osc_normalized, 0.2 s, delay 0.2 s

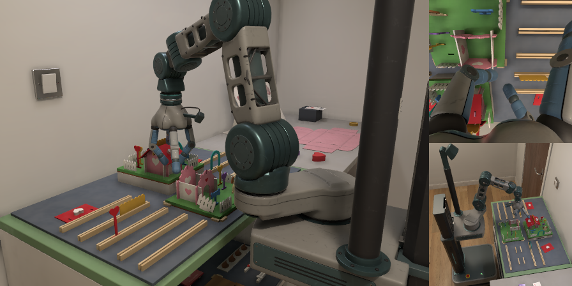R 488 31 151, 3 -1 -100, 71 71 1, 20, tips 0 -20 157, 124 0 138, 0 20 157, -124 0 138. Base. Camera -152 761 470, 54 -80 -27, -83 -56 0

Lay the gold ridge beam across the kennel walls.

[0.120, 0.241, -0.104, 0.000, 0.004, -0.405, 0.74, 0.000, 0.000, 0.000, 0.000, 0.000, 0.000, 0.000, 0.000, 0.000, 0.000, 0.000, 0.000, 0.000, 0.000, 0.000]
